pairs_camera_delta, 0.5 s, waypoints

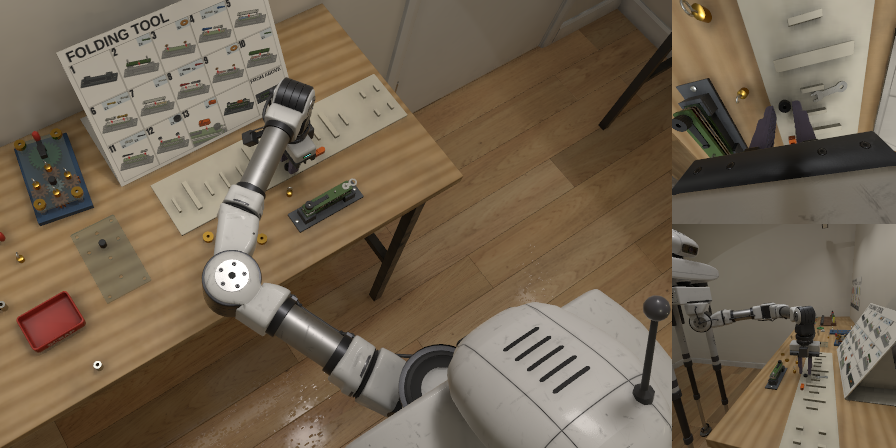R -98 -129 1452, -10 42 90, -56 -77 30, 24. Base. Camera 2143, 10 -43 -90

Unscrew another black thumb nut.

position x=+16 y=+12 z=-37 rotation rx=-2.8 ry=+12.6 rz=+26.6 grip=+4 | base forward=+0 left=+0 turn_left=+0.0
